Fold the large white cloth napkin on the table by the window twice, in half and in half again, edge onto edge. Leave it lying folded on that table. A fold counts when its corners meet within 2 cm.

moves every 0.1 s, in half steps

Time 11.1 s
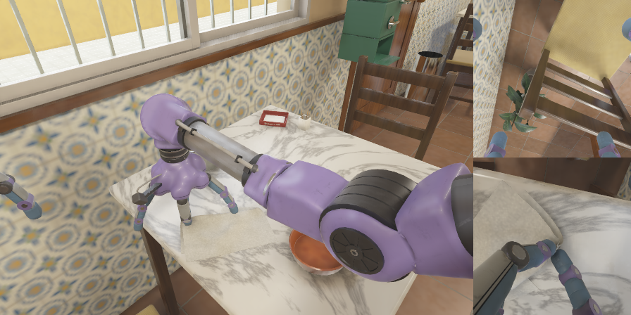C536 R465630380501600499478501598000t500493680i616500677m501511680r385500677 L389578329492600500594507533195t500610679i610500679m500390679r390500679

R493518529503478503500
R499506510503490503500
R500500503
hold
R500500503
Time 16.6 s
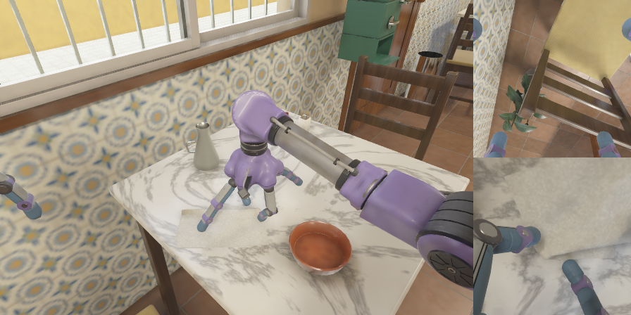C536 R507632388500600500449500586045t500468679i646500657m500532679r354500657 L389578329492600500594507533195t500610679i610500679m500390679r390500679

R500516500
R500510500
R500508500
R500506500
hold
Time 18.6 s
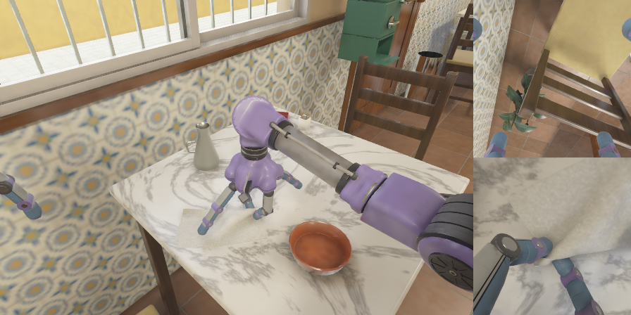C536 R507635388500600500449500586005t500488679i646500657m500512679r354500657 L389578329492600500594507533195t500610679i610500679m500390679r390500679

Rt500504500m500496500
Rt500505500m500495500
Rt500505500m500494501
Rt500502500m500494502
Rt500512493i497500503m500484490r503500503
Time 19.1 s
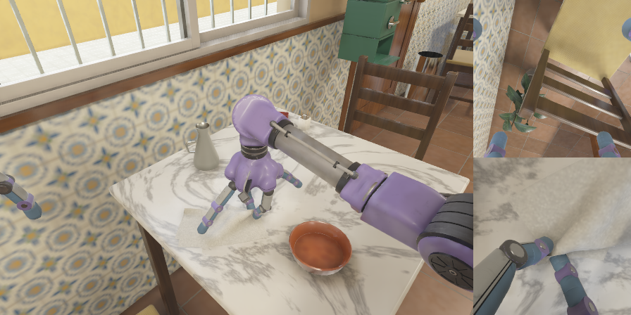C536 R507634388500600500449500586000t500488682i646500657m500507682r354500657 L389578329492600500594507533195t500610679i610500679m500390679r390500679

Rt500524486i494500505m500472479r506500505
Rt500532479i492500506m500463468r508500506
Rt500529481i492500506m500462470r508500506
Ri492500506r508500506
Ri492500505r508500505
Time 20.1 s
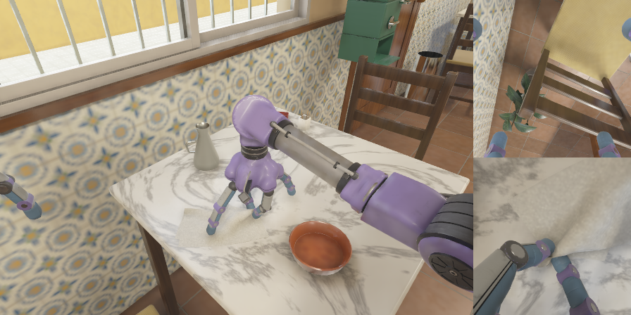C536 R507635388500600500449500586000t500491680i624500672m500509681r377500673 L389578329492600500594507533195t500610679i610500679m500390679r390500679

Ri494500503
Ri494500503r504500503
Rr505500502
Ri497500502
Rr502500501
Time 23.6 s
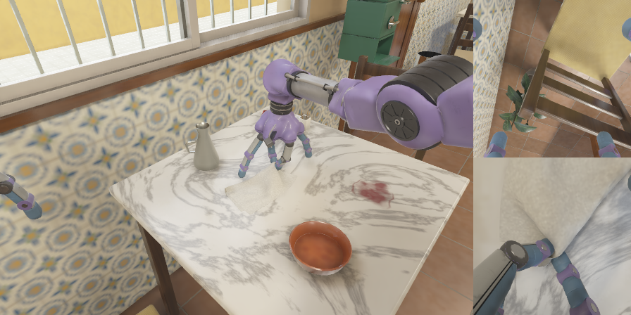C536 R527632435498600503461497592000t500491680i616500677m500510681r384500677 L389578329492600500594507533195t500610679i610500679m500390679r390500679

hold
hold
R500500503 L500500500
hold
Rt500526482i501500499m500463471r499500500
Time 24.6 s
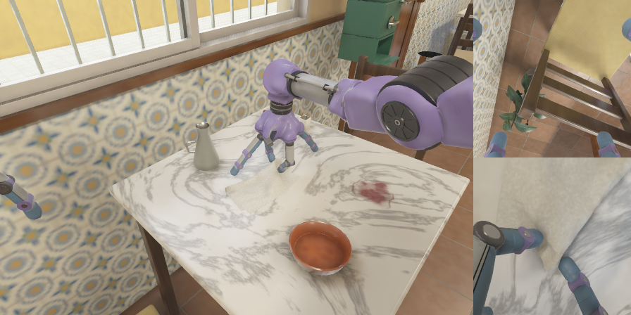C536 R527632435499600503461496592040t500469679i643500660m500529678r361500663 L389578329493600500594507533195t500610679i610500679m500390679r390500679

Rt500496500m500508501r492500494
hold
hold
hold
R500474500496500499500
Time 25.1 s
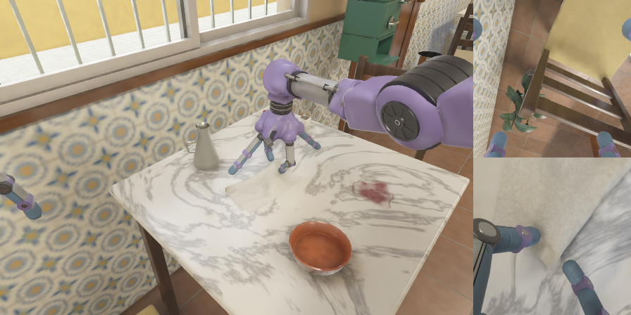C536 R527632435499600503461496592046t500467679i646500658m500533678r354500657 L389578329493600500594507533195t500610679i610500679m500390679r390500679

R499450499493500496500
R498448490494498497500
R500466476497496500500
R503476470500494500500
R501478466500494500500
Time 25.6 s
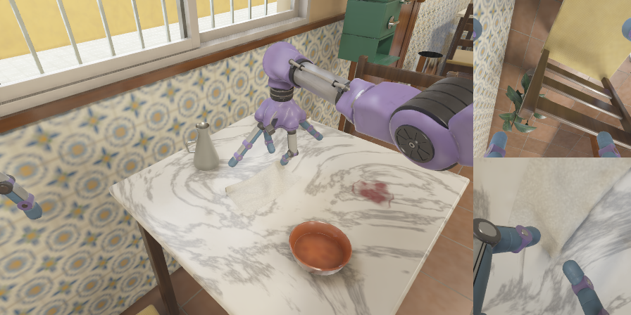C536 R527621430500600501458499591046t500467679i646500658m500533678r354500658 L389578329493600500594507533195t500610679i610500679m500390679r390500679

R499484450497492500500
R501492433497490500500
R500496422499486499500m500499500
R500498411499484499500
R499502400497484500500
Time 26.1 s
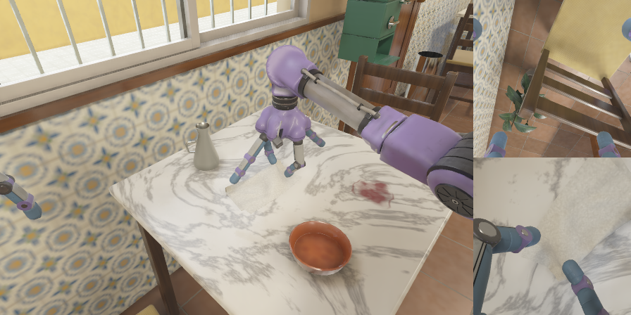C536 R526619411501600501448499586045t500467679i646500658m500532678r354500658 L389578329493600500594507533195t500610679i610500679m500390679r390500679

R501508406496484502500
R500510425496486502500
R499508456
R499504483497498500500
R500502497
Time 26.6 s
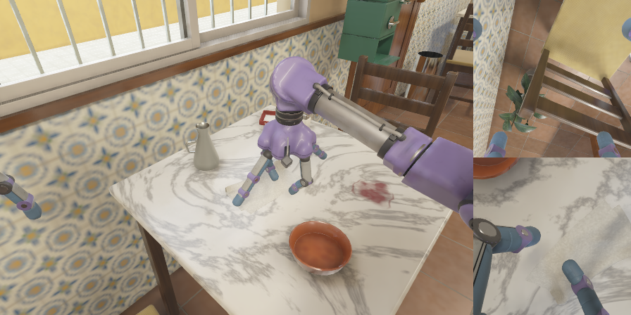C536 R526620398500600501442499581045t500467679i646500658m500532678r354500658 L389578329493600500594507533195t500610679i610500679m500390679r390500679

hold
R499500499
R487502488
R472504475
R458508462
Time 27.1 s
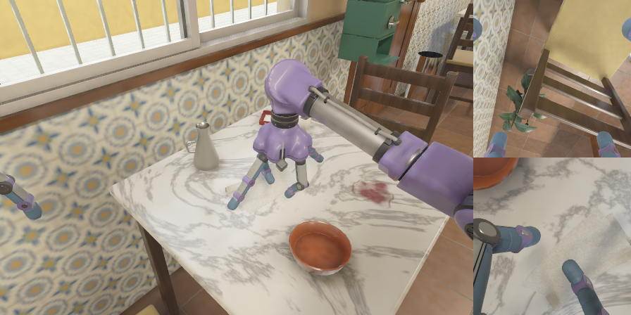C536 R523620395500600500442500581045t500467679i646500658m500532678r354500658 L389578329492600500594507533195t500610679i610500679m500390679r390500679

R450514457
R453522457
R460528464
R473532476
R482536487
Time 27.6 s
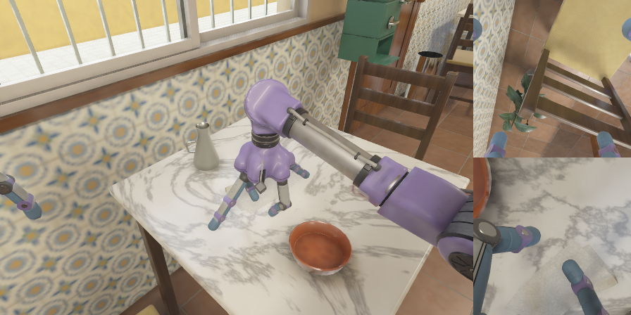C536 R512627386500600500442500581045t500467679i646500658m500532678r354500658 L389578329492600500594507533195t500610679i610500679m500390679r390500679

R493536493
R497534497
R500524500
R500516500
R500512500
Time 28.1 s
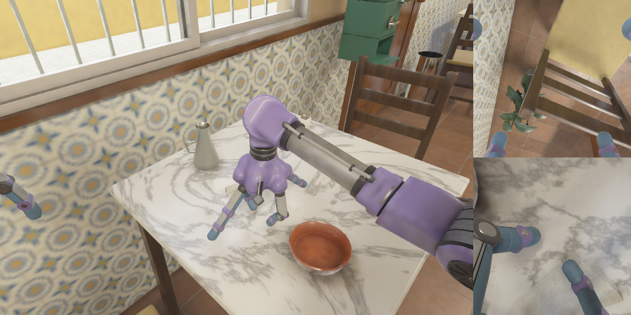C536 R511634385500600500442500581045t500467679i646500658m500532678r354500658 L389578329492600500594507533195t500610679i610500679m500390679r390500679

R500510500
R497506500
R494502503
R490500505
R489500506
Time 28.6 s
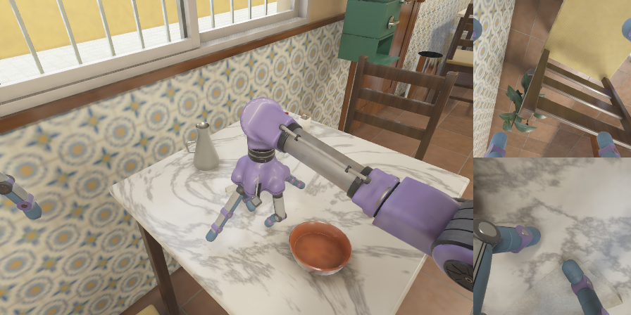C536 R510635386500600500442500581045t500467679i646500658m500532678r354500658 L389578329492600500594507533195t500610679i610500679m500390679r390500679

R490500505
R492500503
R490500505
R490500505
R493498505
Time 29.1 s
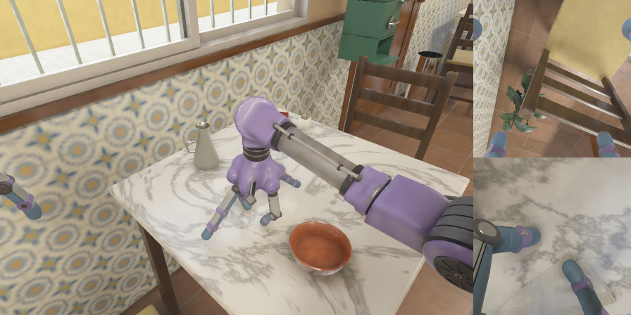C536 R508635387500600500442500581045t500467679i646500658m500532678r354500658 L389578329492600500594507533195t500610679i610500679m500390679r390500679

R499494501
R500478500
R500460500
R500464500
hold
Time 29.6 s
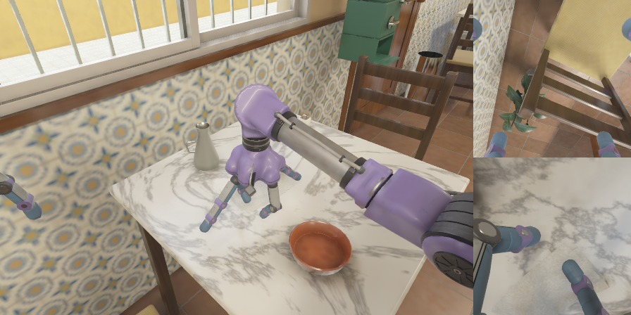C536 R508629387500600500442500581045t500467679i646500658m500532678r354500658 L389578329493600500594507533195t500610679i610500679m500390679r390500679

hold
hold
R511500494
R521502489
R518516492
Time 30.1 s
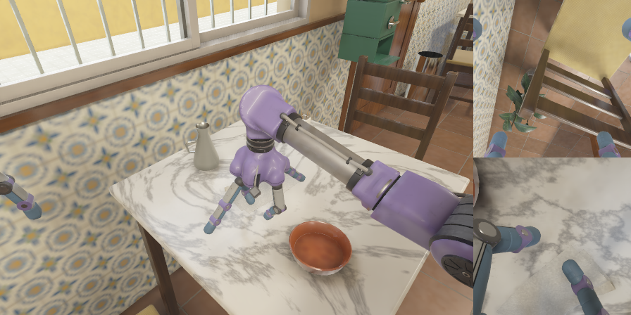C536 R510629386500600500442500581045t500467679i646500658m500532678r354500658 L389578329493600500594507533195t500610679i610500679m500390679r390500679

R506528497
R501530499
R500518500
R500512500
R500510500
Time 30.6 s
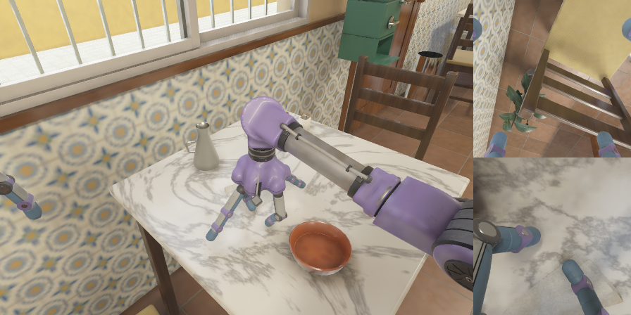C536 R511635386500600500442500581045t500467679i646500658m500532678r354500658 L389578329493600500594507533195t500610679i610500679m500390679r390500679

R500506500
hold
hold
R500502500
hold
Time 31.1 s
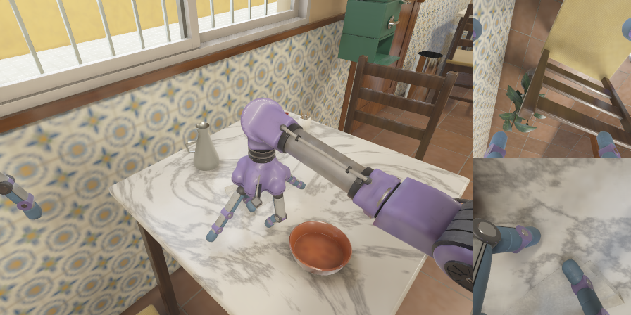C536 R511635386500600500442500581044t500468678i646500658m500532678r354500658 L389578329492600500594507533195t500610679i610500679m500390679r390500679

hold
R496502502m500501501
R492502503t500500501
R490502505
R490502505
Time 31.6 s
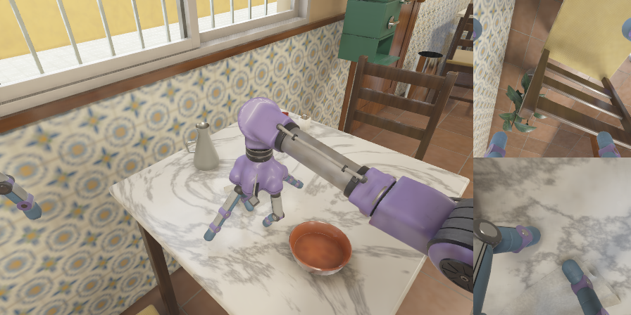C536 R509635386500600500442500581045t500467679i646500658m500532679r354500658 L389578329492600500594507533195t500610679i610500679m500390679r390500679

R490504505
R492504506
hold
R499504501
Rt500501499
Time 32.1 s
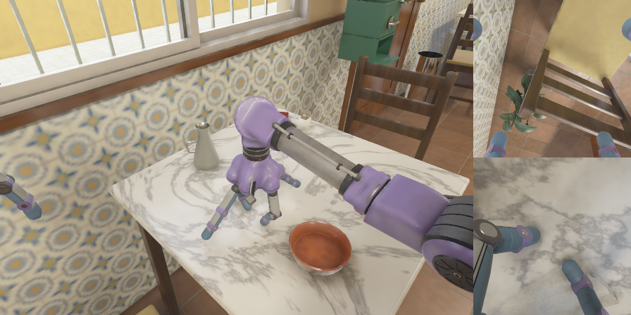C536 R508635387500600500442500581045t500467679i646500658m500532679r354500658 L389578329492600500594507533195t500610679i610500679m500390679r390500679

Rm499501500
R500500500t500501499
R501476499m500502501
R501452501500498500500t500497500m500504500
R499440510500484500500m500503500
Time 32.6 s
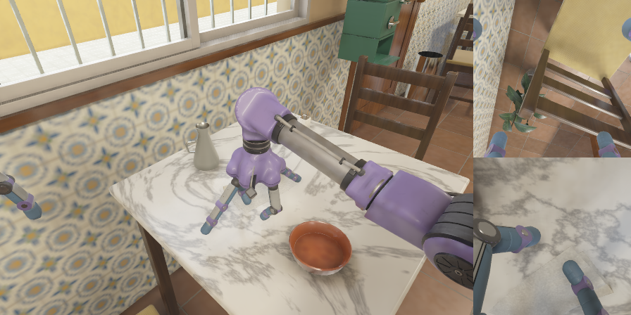C536 R508630387500600500441500581046t500468678i646500658m500533679r354500658 L389578329493600500594507533195t500610679i610500679m500390679r390500679

R497444521500466500500
R496458534500442500500
R497470545499424499500
R495482550499416499500
R495490550500416500500
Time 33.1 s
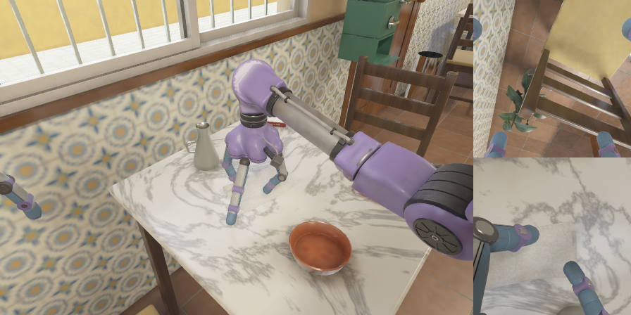C536 R507620398500600499405500531051t500465679i646500658m500535679r354500658 L389578329492600500594507533195t500610679i610500679m500390679r390500679

R495498547503418500500
R495502547503422500500
R495504544501426501500
R496506540501434501500
R499506531503446500500m500499500
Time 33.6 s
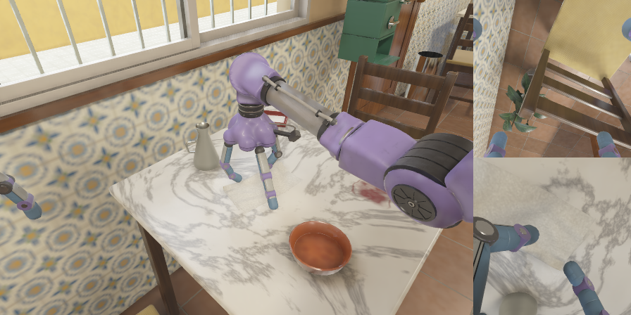C536 R506621409500600499406499465051t500465679i646500658m500535679r354500658 L389578329492600500594507533195t500610679i610500679m500390679r390500679

R498504517503468500500
R497502506
hold
hold
R500512500
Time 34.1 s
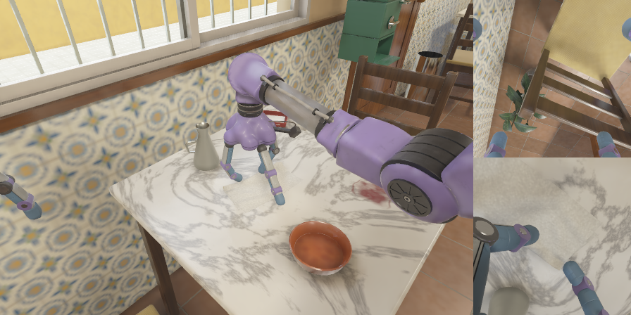C536 R506621411500600500410500457050t500465678i646500658m500534679r354500658 L389578329492600500594507533195t500610679i610500679m500390679r390500679

R500526500
R500542500
R500548500
R500542500
R500532500
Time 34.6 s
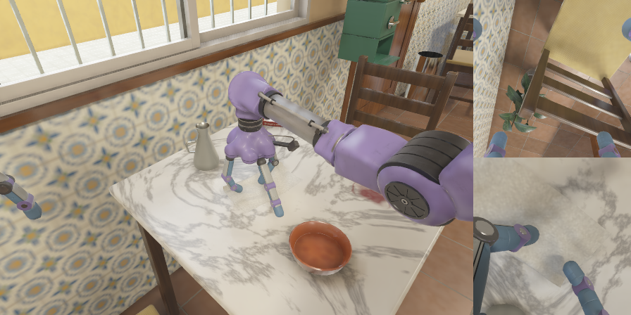C536 R506632411500600500410500457050t500465678i646500658m500534679r354500658 L389578329492600500594507533195t500610679i610500679m500390679r390500679

R500520500
R500514500
R500512500
R500510500
R500506500
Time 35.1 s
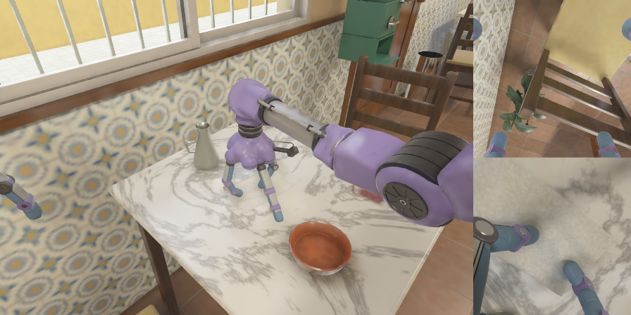C536 R506635411500600500410500457049t500465678i646500658m500534679r354500658 L389578329492600500594507533195t500610679i610500679m500390679r390500679

hold
Rt500504500m500495500
hold
Rt500504500
Rt500504500m500495500
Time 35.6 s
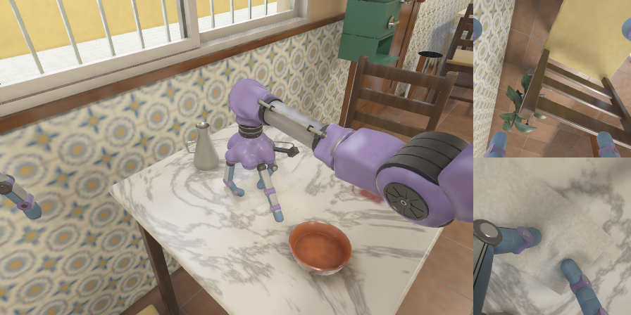C536 R506635411500600500410500457040t500470678i646500658m500529679r354500658 L389578329492600500594507533195t500610679i610500679m500390679r390500679

Rt500504500
Rt500504500m500496500
Rt500504500m500496500
Rt500504500m500496500
Rt500504500m500496500
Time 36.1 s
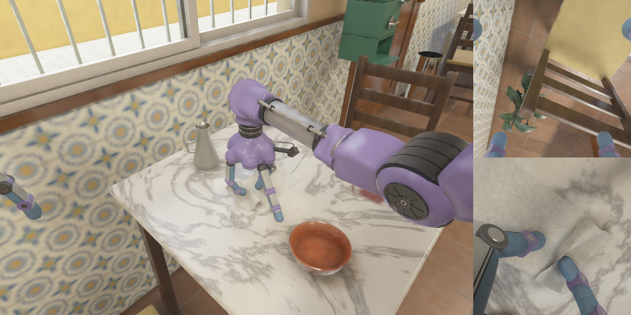C536 R506635411500600500410500457027t500476678i646500658m500523678r354500658 L389578329492600500594507533195t500610679i610500679m500390679r390500679

Rt500504500m500496500
Rt500504501m500496501
Rt500504501m500496501
Rt500504500m500496500
Rt500505500m500495500
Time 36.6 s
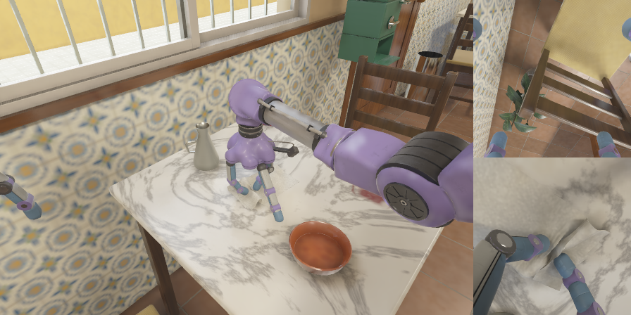C536 R506635411500600500410500457014t500483679i646500658m500516679r354500658 L389578329492600500594507533195t500610679i610500679m500390679r390500679

Rt500505500m500495500
Rt500505500m500495500
Rt500505500m500495500
Rt500505500m500495500
Rt500505500m500495500
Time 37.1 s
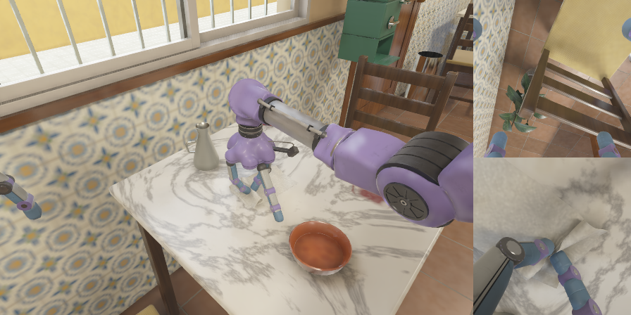C536 R506635411500600500410500457001t500490680i646500658m500510680r354500658 L389578329492600500594507533195t500610679i610500679m500390679r390500679

Rt500506500m500493502
Rt500507496m500491496
Rt500519489i496500503m500476485r504500503
Rt500529481i493500506m500463474r507500506
Rt500530480i492500506m500459471r510500508
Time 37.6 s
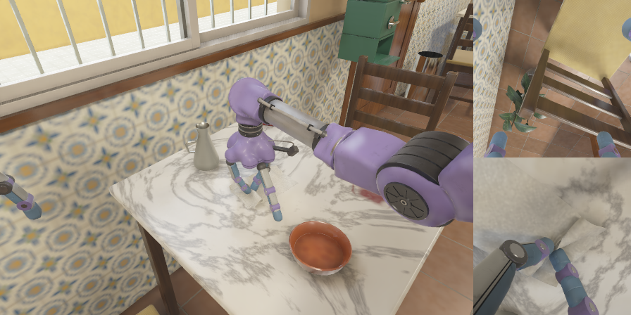C536 R506635411499600500410500457000t500490681i642500661m500508681r360500663 L389578329492600500594507533195t500610679i610500679m500390679r390500679

Rt500530480i492500506r507500506
Ri492500506r505500504
Ri492500505r503500502
Ri492500505
Ri492500505r503500502
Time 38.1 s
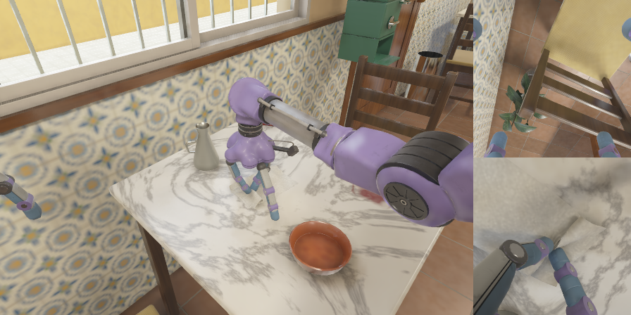C536 R505634411499600500410500457000t500489682i629500670m500507682r369500670 L389578329492600500594507533195t500610679i610500679m500390679r390500679

Ri492500505r503500502
Ri491500505
hold
Ri495500502
Ri496500501
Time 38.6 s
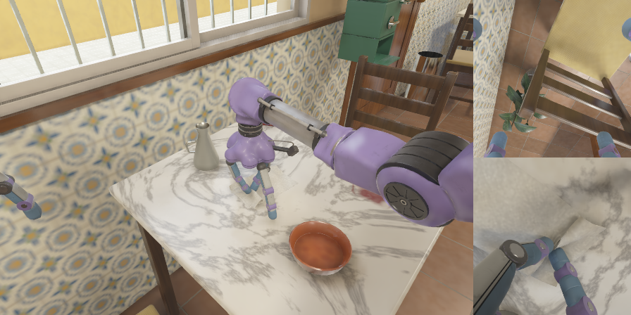C536 R505634411499600500410500457000t500489682i619500676m500507682r372500672 L389578329492600500594507533195t500610679i610500679m500390679r390500679

Ri497500501
hold
hold
R503488500
R506466503
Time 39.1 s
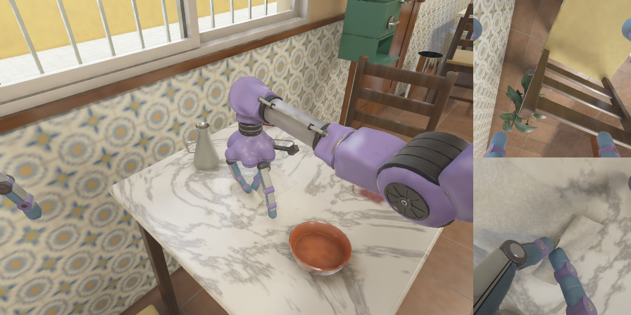C536 R506633411500600500410500457000t500489681i616500677m500507682r372500672 L389578329493600500594507533195t500610679i610500679m500390679r390500679

R510438507
R513420509
R519408517499496499500
R525404523499492499500
R531404528500486500500
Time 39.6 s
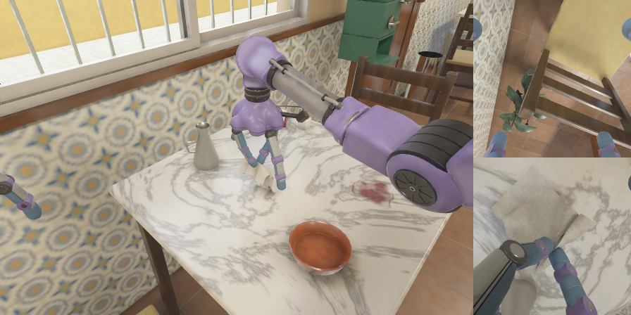C536 R511611414500600501411500453000t500489681i616500677m500507682r372500672 L389578329493600500594507533195t500610679i610500679m500390679r390500679

R534416528500482500500
R533438530499478499500
R530462530499474499500
R528478528497464500500
R527484527500452500500
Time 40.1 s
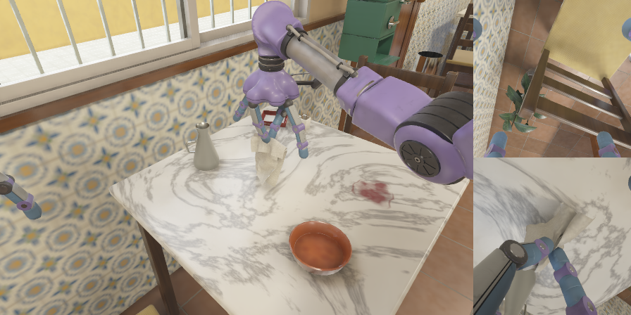C536 R519598422500600500427500432000t500489681i616500677m500507682r372500672 L389578329493600500594507533195t500610679i610500679m500390679r390500679

R525488526500440500500
R523490526500430500500
R523490526500422500500
R522492523501416499500
R521494522503412500500
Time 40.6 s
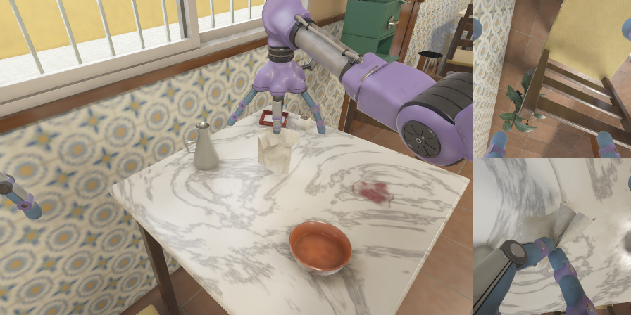C536 R525596428500600500488500401000t500489681i616500677m500507682r372500672 L389578329492600500594507533195t500610679i610500679m500390679r390500679

R519498520501412501500
R518498519500416500500
R515498516500422500500
R511498512500436500500
R507500507500464500500
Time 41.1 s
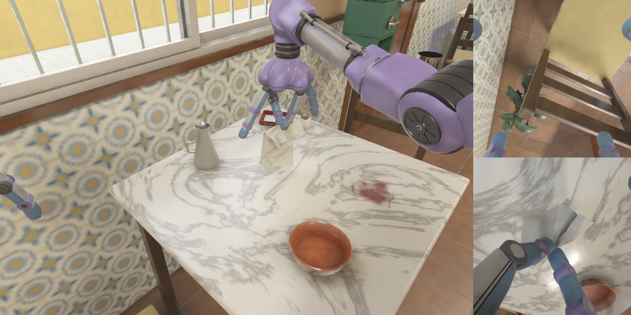C536 R529596432500600499550499413000t500489681i616500677m499507682r372500672 L389578329492600500594507533195t500610679i610500679m500390679r390500679

R501500501503490500500
hold
hold
hold
hold
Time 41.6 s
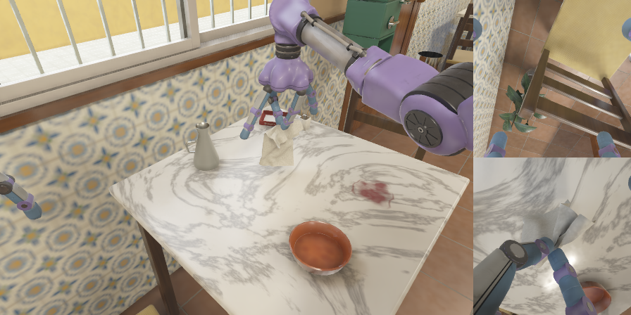C536 R529595433500600501553500415000t500489681i616500677m499507682r372500672 L389578329493600500594507533195t500610679i610500679m500390679r390500679

R500500500
hold
hold
hold
hold
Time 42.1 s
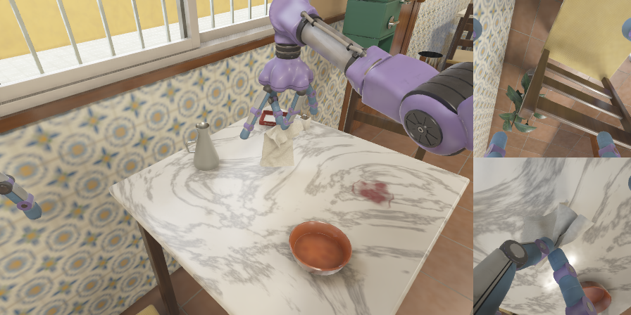C536 R529595433500600501553500415000t500489681i616500677m499507682r372500672 L389578329492600500594507533195t500610679i610500679m500390679r390500679

hold
hold
hold
R487498485500520500500
R474496469500540500500
